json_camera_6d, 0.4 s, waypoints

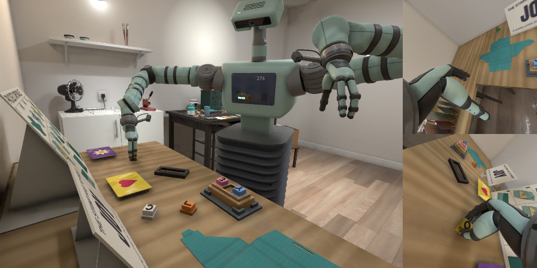R -258 79 787, -3 97 23, 28 23 -93, 22, tips 13 22 105, 18 57 105, 3 56 106. L 297 -55 465, -3 97 24, 9 -23 97, 81, tips 13 10 103, 18 -89 104, 3 -90 105. Base. Camera 290, 3 -97 -24
{"right": {"position": [-0.258, 0.079, 0.787], "rotation": [0.960, -0.039, 0.278, 0.280, 0.231, -0.932], "gripper": 0.022, "thumb": [0.013, 0.022, 0.105], "index": [0.018, 0.057, 0.105], "middle": [0.003, 0.056, 0.106]}, "left": {"position": [0.297, -0.055, 0.465], "rotation": [-0.996, -0.048, 0.081, 0.091, -0.234, 0.968], "gripper": 0.081, "thumb": [0.013, 0.010, 0.103], "index": [0.018, -0.089, 0.104], "middle": [0.003, -0.090, 0.105]}, "base": [0.000, 0.000, 0.000]}

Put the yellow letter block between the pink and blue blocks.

{"right": {"position": [-0.258, 0.077, 0.786], "rotation": [0.960, -0.039, 0.278, 0.280, 0.231, -0.932], "gripper": 0.006, "thumb": [0.013, 0.028, 0.103], "index": [0.018, 0.053, 0.105], "middle": [0.003, 0.053, 0.106]}, "left": {"position": [0.298, -0.054, 0.465], "rotation": [-0.996, -0.048, 0.081, 0.091, -0.235, 0.968], "gripper": 0.081, "thumb": [0.013, 0.010, 0.103], "index": [0.018, -0.089, 0.104], "middle": [0.003, -0.090, 0.105]}, "base": [0.000, 0.000, 0.000]}
